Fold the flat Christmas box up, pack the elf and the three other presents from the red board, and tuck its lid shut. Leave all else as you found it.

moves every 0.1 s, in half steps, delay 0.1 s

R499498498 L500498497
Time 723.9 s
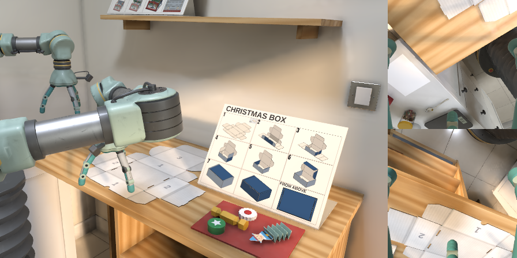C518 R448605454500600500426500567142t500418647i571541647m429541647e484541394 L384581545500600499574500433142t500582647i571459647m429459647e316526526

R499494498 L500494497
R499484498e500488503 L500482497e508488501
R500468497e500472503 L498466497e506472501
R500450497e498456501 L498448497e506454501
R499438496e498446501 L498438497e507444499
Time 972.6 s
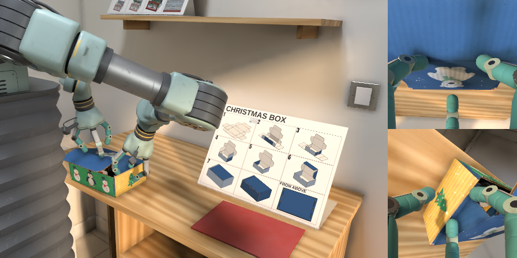C518 R452614485463590523424457548051t500467647i529517647m471516646e505542412 L424601500513597521401512506069t500542647i536478647m463479646e367532536

Ri501497500e463572478 Li500501500
Ri500497500m498501501e461572481
Re457570483
Rm497501501e454570486
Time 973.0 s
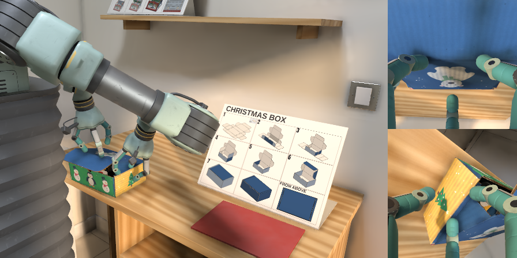C518 R453615485464590524424457548050t500467647i530516647m472517647e500553407 L424601500513597521401512506069t500542647i536478647m463479646e367532536

R495512499e449570489
Ri500499500m497501501e445568491 Li501501500
Re449560496
hold
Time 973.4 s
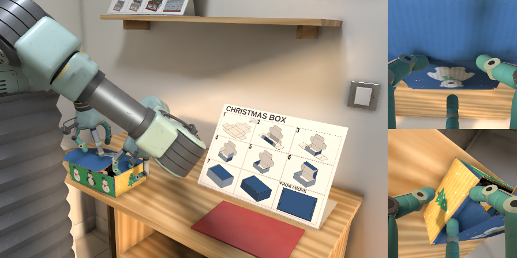C518 R453615485464590524424457548050t500467647i529516646m472517647e493564404 L424601500513597521401512506069t500542647i536478646m463479646e367532536

Rm496501501
hold
Ri500499501
Ri500500501
hold
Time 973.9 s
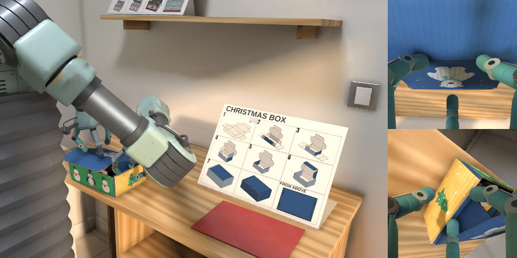C518 R453615485464590524424457548051t500467647i529516646m471517646e490568403 L424601500513597521401512506069t500542647i536479646m463479646e367532536

L499494503493500504500
L501484506480500514500i501500501
Rm496500502 L503476510470500520500
L504470511463500524500
L504470511461500524500
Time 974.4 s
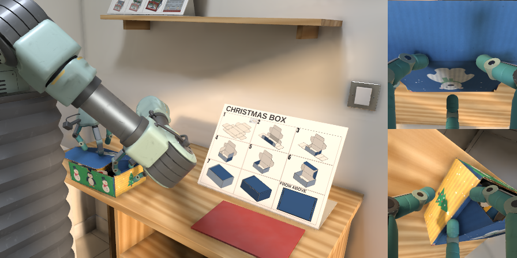C518 R453615485464590524424457548051t500467647i529516646m471517646e490568403 L424599500505599510400505505069t500542647i537479647m463479646e366528537

Ri500500502m495499502 L504468511459500525500i500500499
R498506497498504504500 L506470510459500525500
R505494492498512515500 L506468510461500524500
R511486491499522529500t500498500i503502501m493500501 L506470510461500524500
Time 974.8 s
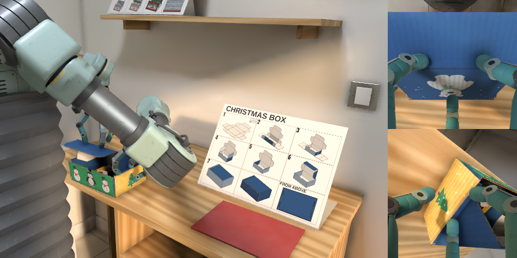C518 R453615485464590524424457548051t500467647i529516647m471517647e490568403 L425594502492599489400493505069t500542647i537479647m463479646e366525538

R513480490500530539500m494501500 L503470510461500524500
R514478492503532545500t500494500i506503499m496504499 L503470510462500525500
R512480493503534547500i504503499m499503499 L504470507462500525500
R513480495504534549500t500494500i505503499m498503499 L503474505467500520500
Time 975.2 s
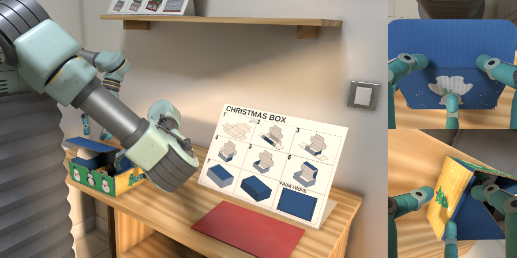C518 R455612484448580531445441559061t500462647i533519647m464519647e490568394 L426589503477590464403478509069t500542647i537479646m463479646e372522536

R512482497504534549500t500494500i505503500m497503500e484516461 L501484502479500512500
R513482499503534547500t500493500i506503500m495503500e477520462
R510484501503534547500t500493500i506504500m494504500e475522466
R510484501503534547500t500494500i506503500m495503500 L496498500
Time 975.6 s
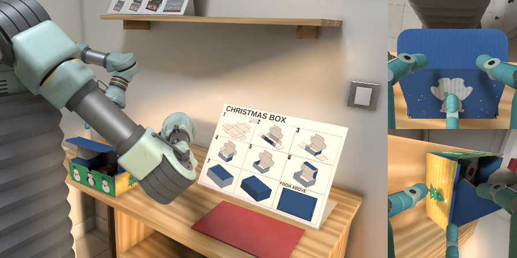C518 R457609484436564543473430566072t500456647i538522647m462522647e488570388 L427586503470583453405472512069t500542647i537479646m463479646e375522535

R510484501505534548500t500493500i507504500m494504500
R510484501504534546500t500494500i506503500m494503500
R508484502503534547500t500492500i507504500m493504500
R508484502503534547500t500494500i506503500m494504500
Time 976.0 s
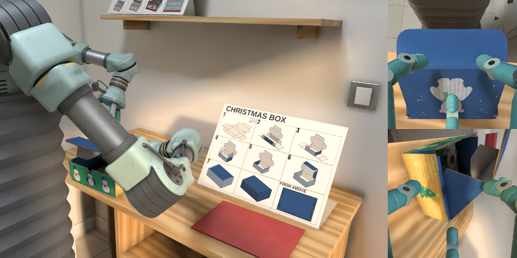C518 R458606485431544557507426566089t500447647i546526647m455526647e484573382 L426586504470583454405472512069t500542647i537479646m463479646e375522535

R507482503504534549500t500492500i507504500m493505500
R501486506504532546500t500494500i506504500m494504500
R493490509503532545500t500492500i507504500m493504500
R490496511503526536500i505503499
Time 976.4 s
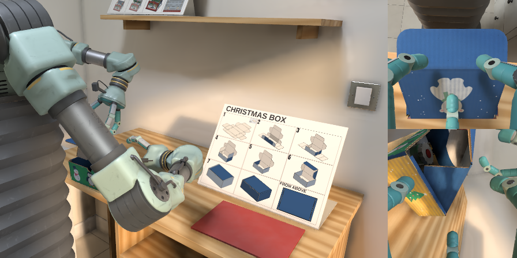C518 R460603486434524571541432561108t500438647i553531647m447531647e478578377 L426586504470583454405472512069t500542647i537479646m463479646e375522535

R491498505502516522500m497501499
hold
hold
hold
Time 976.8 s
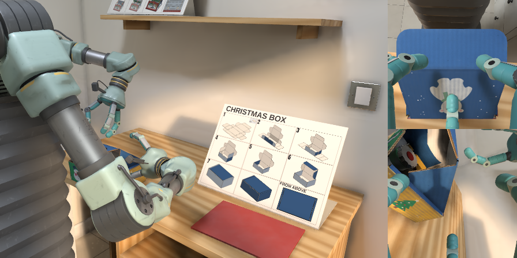C518 R459602487440512579558439554118t500433647i558533646m442533647e471582375 L426586504470583454405472512069t500542647i537479646m463479646e375522535

hold
R491464501496502505500t500499499i501501500m499501500 L501492506495500503500
R483436506493504511500t500498499i502501500m498501500 L504486511491498505500
R466432525491506517500t500498500 L506486510
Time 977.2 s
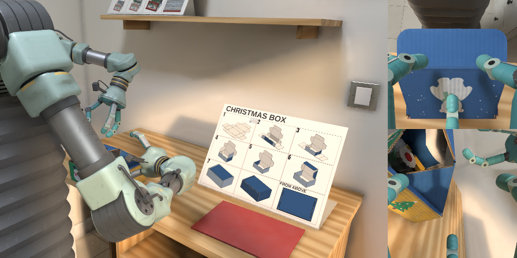C518 R459598488440512579560442555120t500432646i559534646m441534646e473580374 L427586504469582452405471512069t500542647i537479646m463479646e376522534

R453450542491506517500
R459468541
R476470526497502507500
R496464516
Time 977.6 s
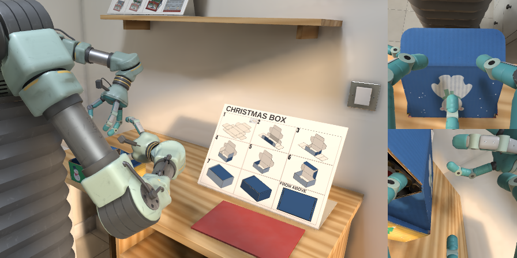C518 R453592493441511580566448555122t500431647i560534646m440534646e474580376 L428585505468581450405470512069t500542647i537479646m463479646e377521534

R509454518
R517448525
R518456526
R507488512
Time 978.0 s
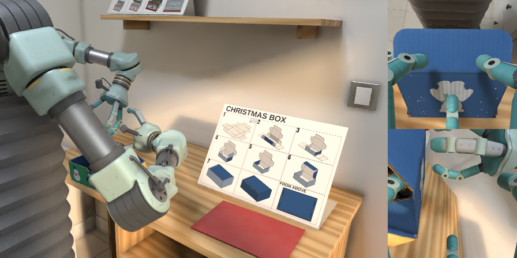C518 R455585497441511580566449555122t500430647i560534646m440534646e477578379 L428585505468581450405470512069t500542647i537479646m463479646e377521534

R495528491
R484556477
R483568471
R485568474
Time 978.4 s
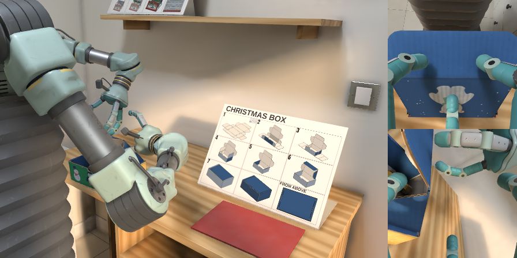C518 R455589496441511580566449555122t500430647i560534646m440534646e477579380 L428585505468581450405470512069t500542647i537479646m463479646e377521534

R489570481
R500564500
R509558515
R510544520
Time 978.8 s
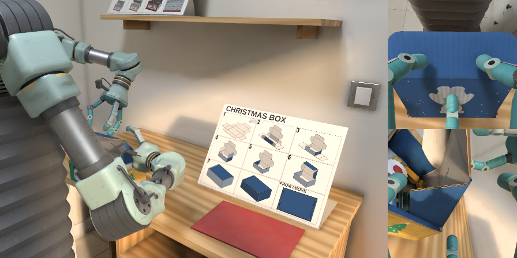C518 R454601494441510580566449555122t500430647i560534646m440534646e470583378 L428585505469581450405470512069t500542647i537479646m463479646e377521534

R505534513
R500518504
hold
hold
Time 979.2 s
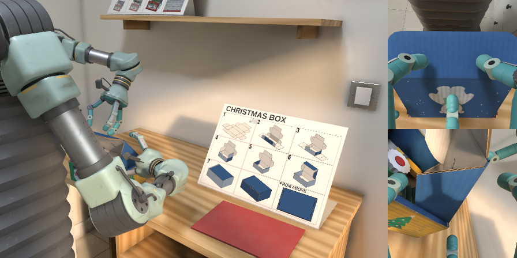C518 R455606496441510580567450555121t500433647i560534646m440534646e468585383 L427585505469581450405470512069t500542647i537479646m463479646e377521534

hold
Rt500497499 L498498501
hold
Rt500496499 L494502494505500497500
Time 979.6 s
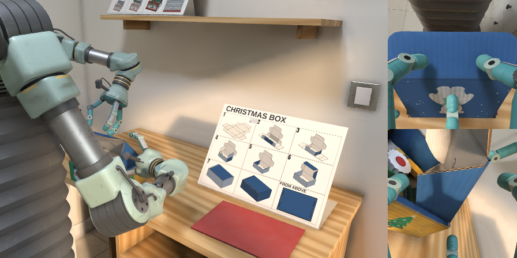C518 R455606496441510580567451556121t500433647i560534646m440534646e468585383 L428585505469581450405470512069t500542647i537479646m463479646e377521534

R499510498 L490508483517500490500
Rt500496499 L486516476526500482500
Rt500496499 L485518474530500480500
Rt500495499 L484518477528500481500e468512512
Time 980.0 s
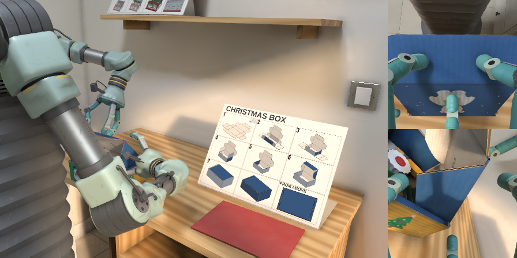C518 R455606496441510580567452556121t500433647i560534646m440534646e468585383 L426587503474587459404475509069t500542647i537479646m463479646e374521535

L488518479526500482500i499500500
L489518481525500483500
Rt500494499 L491514485525500483500i499499501
L491512489527500484500
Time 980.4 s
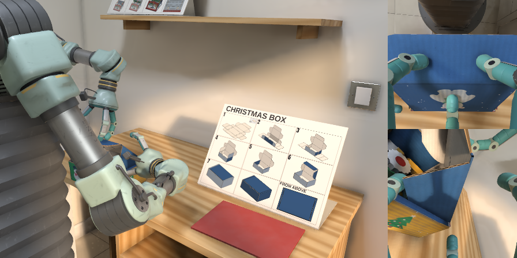C518 R455606496441510580567452556121t500432647i560534646m440534646e468585384 L425590500484595473401485506069t500542647i537479646m463479646e369523537

L493510492527500484500
L494510494527500484500
Rt500494498 L495512496526500485500
L496514498527500484500
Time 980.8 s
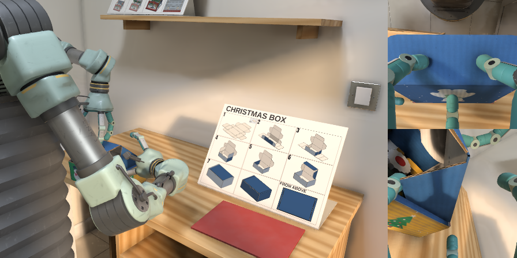C518 R455606496441510580567452556122t500432647i560534646m440534646e468585384 L424592499495599491400495504069t500542647i536479647m463479646e367523538

L497518499527498484500
L498520501527500484500
L500522504528500485500
L503524510523500488500
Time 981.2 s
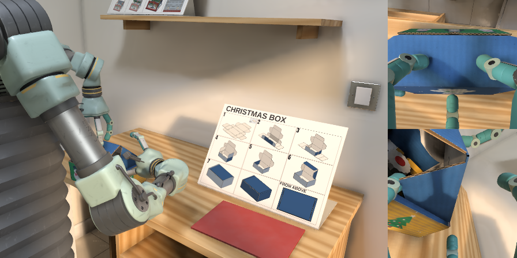C518 R455606496441510580567452556122t500432647i560534646m440534646e468585384 L424595499504600504400504504069t500542647i537480646m463479646e367523538

Rt500493498 L506526515516498492500i501498501
L506524517
L504516514
Rt500493499 L501508509503500501500i499497500
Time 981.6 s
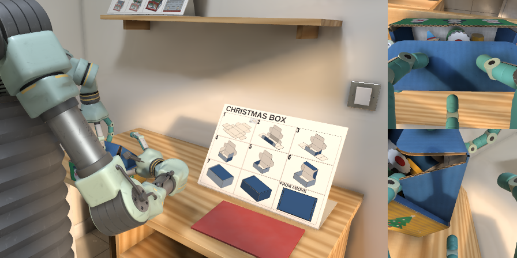C518 R455606496441510580568452556122t500431646i560534646m440534646e468585384 L426598501509599512400508504070t500542647i539480647m463479646e367526537

Li498497500
Li497497500
hold
Li497497500
Rt500493498 Li496497500
R497506495
R495498491
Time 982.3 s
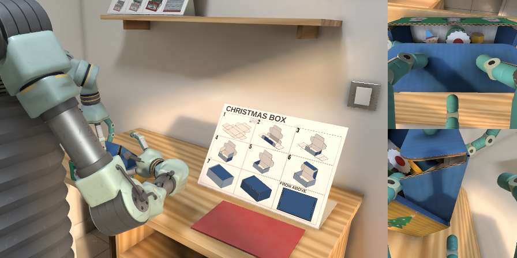C518 R455606496441510580568452556122t500431647i560534646m440534646e469585384 L426599501509599513400508505070t500542647i539479647m463479646e367526537

R498494485 Li496498499
R502494476 Li495498499
R505494469
R506496466502500496500t500497499 Li495498500
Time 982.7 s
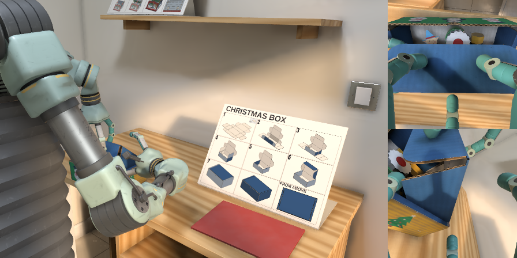C518 R456605494442511580567450555124t500428646i560534646m440534646e469584381 L426599501509599513400508505070t500542647i538478646m463479646e367526537

R504502472
R502512480t500498499
R500516488t500498499 L497506499503498498500i496500500
L495518496510498494500
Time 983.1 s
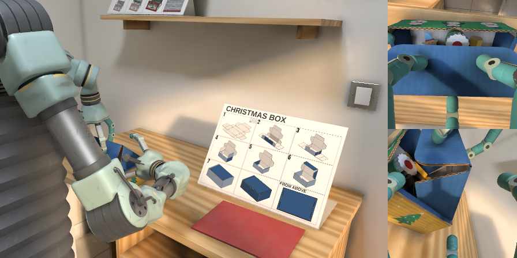C518 R456605491442510581567450554123t500429646i560534646m440534646e468584378 L426599501509599513400508505070t500542647i537477646m463478646e367526537

Rt500496500 L491530493517500490500e503534489
L490534492523500488500e506540487
L492534491525500487500i495501500
Rt500494499 L492532491524498486500
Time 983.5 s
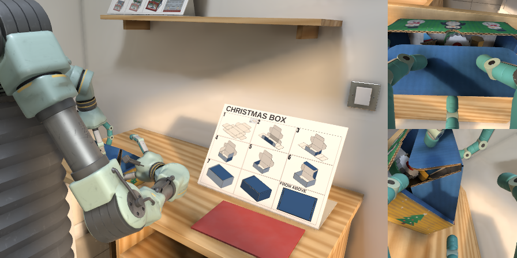C518 R456606490442509581568451555121t500433647i560534646m440534646e468584378 L425603501513597520401512505070t500542647i538477647m463478646e368530536

Rt500493499 L493530492524498486500
L493530492524498486500
L496526493521500488500i494501500m501501501
R501510497t500492498 L498516497514500492500
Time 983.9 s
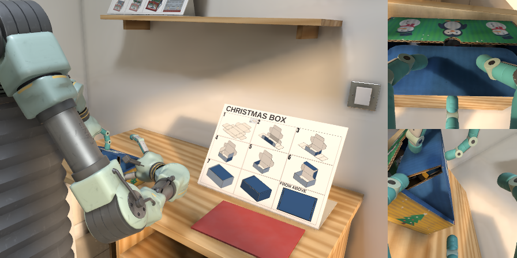C518 R456606490442509581568451555121t500432647i560534646m440534646e468584378 L424608499521592534402520507070t500542647i537478647m463478646e370537533

Li495501500
hold
Rt500492498 L499500503
Lm502500499
